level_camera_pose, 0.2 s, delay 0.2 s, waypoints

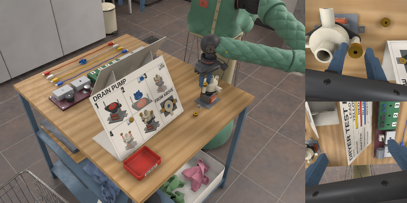R -95 479 1199, 0 100 0, -82 0 57, 110. L 246 806 1064, 0 100 1, -83 0 -55, 34. Base. Camera 948, 0 65 76, 100 0 0
R476620550500600500418500557110 L562702516500600501417500445034 B500500500

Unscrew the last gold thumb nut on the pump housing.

L562702516500600501405500533034 B500501500
